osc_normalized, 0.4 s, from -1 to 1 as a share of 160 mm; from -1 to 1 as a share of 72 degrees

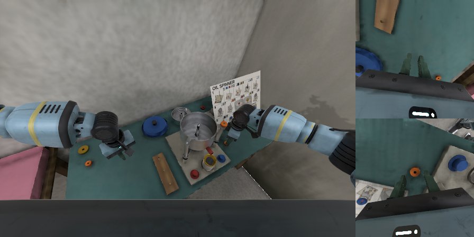R 512 -294 54, 0 0 -100, -84 54 0, 47. L 382 228 133, 0 0 -100, -63 78 0, 18. Base. Camera 146 0 633, 67 0 -74, 0 -100 0

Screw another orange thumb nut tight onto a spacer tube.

[-0.001, 0.007, -0.089, 0.000, -0.007, 0.007, 0.15, 0.000, 0.000, 0.000, 0.000, 0.000, 0.000, 0.67, 0.000, 0.000, 0.000]
